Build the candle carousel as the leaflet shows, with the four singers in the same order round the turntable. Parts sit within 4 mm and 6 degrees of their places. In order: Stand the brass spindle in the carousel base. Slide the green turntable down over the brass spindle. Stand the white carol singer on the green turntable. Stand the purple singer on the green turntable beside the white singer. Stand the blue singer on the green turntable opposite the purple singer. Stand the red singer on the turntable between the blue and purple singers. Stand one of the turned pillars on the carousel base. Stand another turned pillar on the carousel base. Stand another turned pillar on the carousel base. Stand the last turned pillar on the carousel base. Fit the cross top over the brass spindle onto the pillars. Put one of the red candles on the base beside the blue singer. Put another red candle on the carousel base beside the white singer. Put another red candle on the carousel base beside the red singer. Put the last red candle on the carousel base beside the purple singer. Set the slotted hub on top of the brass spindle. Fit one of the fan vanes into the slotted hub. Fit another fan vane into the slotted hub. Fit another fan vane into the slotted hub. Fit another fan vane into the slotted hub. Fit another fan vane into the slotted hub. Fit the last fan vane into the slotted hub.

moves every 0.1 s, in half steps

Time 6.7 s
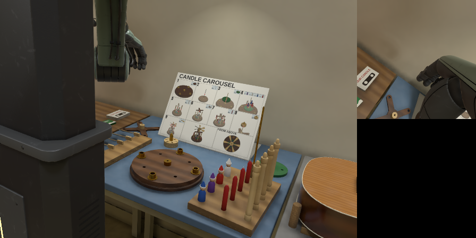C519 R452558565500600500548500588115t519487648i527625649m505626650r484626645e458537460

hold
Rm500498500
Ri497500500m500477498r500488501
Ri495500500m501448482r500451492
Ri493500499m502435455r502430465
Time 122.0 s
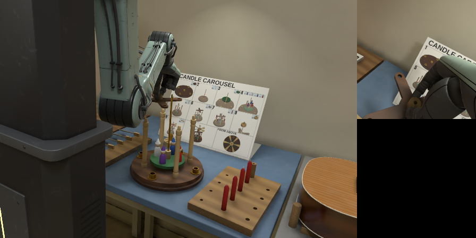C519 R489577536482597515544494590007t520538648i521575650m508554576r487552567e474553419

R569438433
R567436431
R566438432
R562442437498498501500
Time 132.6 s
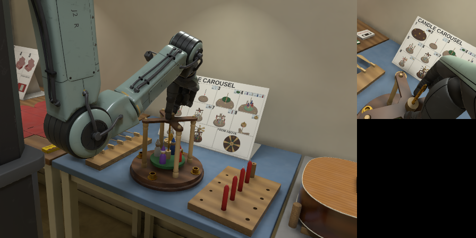C519 R503574479479597509534498594021t520529648i520584650m508553582r487551572e459554382

R530470491497502499500m499500507r500499506
R536470486496504498500t500503500i500498500m499499507r500498507
R551484484498512494500t500502500r500498505
R567504478497520488500t500506499i500494499m500500501r500499501
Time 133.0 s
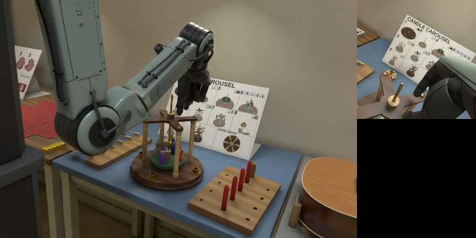C519 R513570476483598509540498591018t520530648i520583650m508552589r487549580e463554385

R585522474494530483500t500502500i500497500m500501501r500500501
R601534473491538479500t500502500i500497500r500500499
R607542474489540476500t500506499i501493499m500500498r500500498
R609548478488542474500t500498500i500499500m500500501r500500501
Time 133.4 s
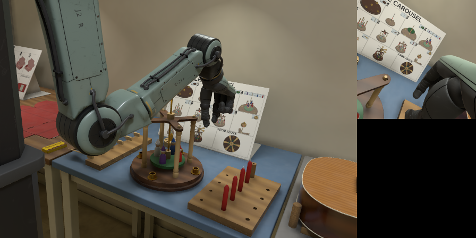C519 R533577470498600506561497579013t520533648i521579650m508553589r487549579e464554385

R607552479487542475500t500499500i500502500m500500501r500500501
R600554479485540476500
R590552478485536481500t500499501
R580548480486530483500
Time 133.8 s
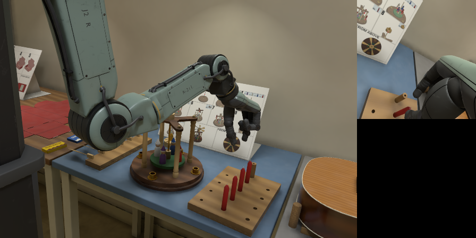C519 R558590464513599492583494556015t520532649i521580650m508553590r487548580e468553389

R561544484489522486500
R542542492492516491500
R521538496
R506532498498502497500
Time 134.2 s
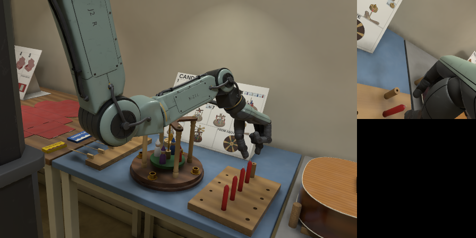C519 R567599462517598485587492548015t520532649i521580650m508553590r487548580e472552392

R499520498
hold
hold
hold
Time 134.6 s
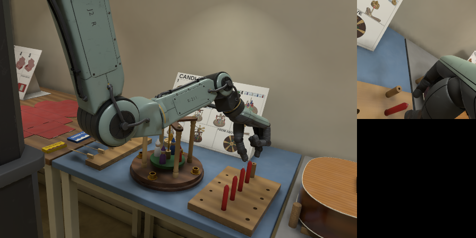C519 R567600462517597485587492548015t520532649i521580650m508553590r487548580e471552392

R501512502
R502524503
R502530503
R502530503
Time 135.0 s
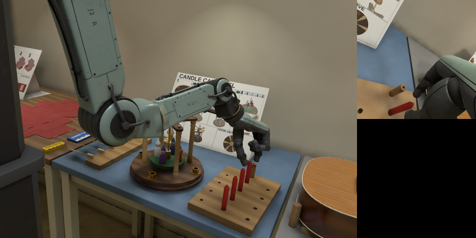C519 R567606463517597485587492548015t520532649i521580650m508553590r487548580e472552393

R501524502
R501516502t500503500i500499500
R500510500t500506500i500496500
R500504500t500506500
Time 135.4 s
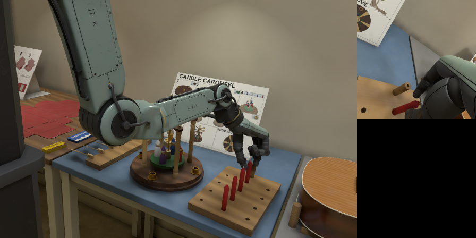C519 R567609463517597485587492548011t520536649i521578650m508553590r487548580e472552393

Rt500505500i500496500
Rt500505500i500496500
Rt499505500i500496500
Rt499505500i500496500
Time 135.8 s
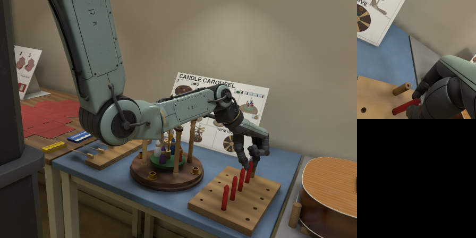C519 R567609463517597485587492548002t519541649i521574650m508553590r487548580e472552393

Rt500505500i501495500
Rt500501500i500499500
Rt501504498i501496498m500500499r500500499
Rt501508497i501493497m500499496r500500496
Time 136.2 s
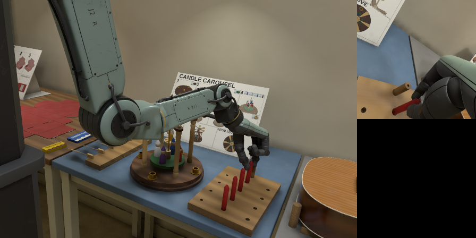C519 R567609463517597485587492548001t519543649i521572650m508553590r487549579e472552393

R500496500t501511496i501491497
R501490502m500500496r500500496
R498478501m500500496r500500497
R498464501m500500496r500500497
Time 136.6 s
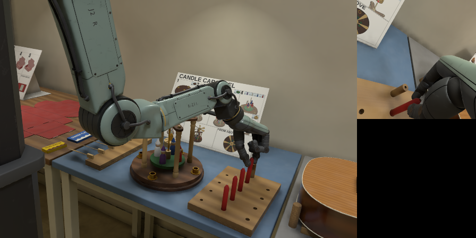C519 R567605463518597485587492548000t519544648i521572650m508552584r487549574e472552393

R494462506500504500500t502509498m500500496r500500497
R490464514500506500500m500500496r500501497
R479464530500512500500
R465466546498520501500m500500496r500501497
